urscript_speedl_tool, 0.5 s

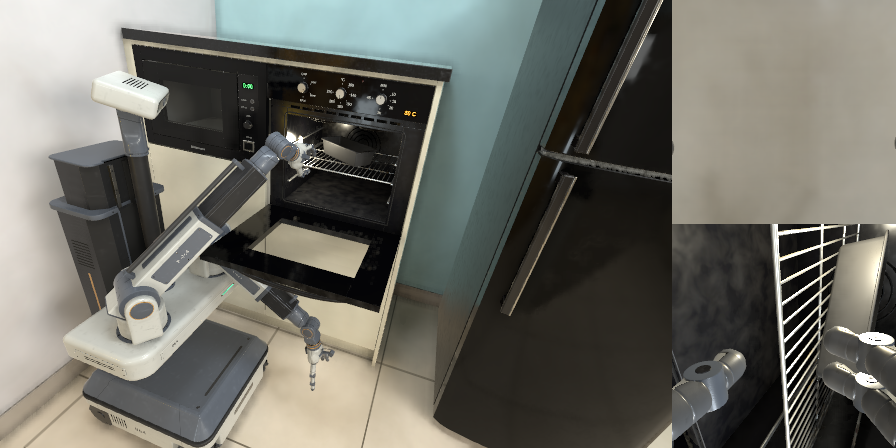R -61 398 1211, 36 45 82, 14 -89 43, 45, tips 0 -31 145, 12 31 147, -12 31 146. L 56 1217 922, 22 97 -7, -30 0 -95, 126, tips 0 75 145, 12 -74 147, -12 -74 147. Camera 1422, 5 47 88, 99 -11 0

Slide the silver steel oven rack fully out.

speedl(in_tool([0.000, 0.000, 0.161, 0.00, 0.00, 0.00]), a=5) # right
rq_move(199) # right
set_thumb([0.000, 0.018, 0.000]) # right
set_index([0.000, -0.021, 0.001]) # right
set_middle([0.000, -0.019, 0.000]) # right
speedl(in_tool([0.000, 0.000, 0.000, 0.00, 0.00, 0.00]), a=5) # left
rq_move(0) # left
set_thumb([0.000, 0.000, 0.000]) # left
set_index([0.000, 0.000, 0.000]) # left
set_middle([0.000, 0.000, 0.000]) # left
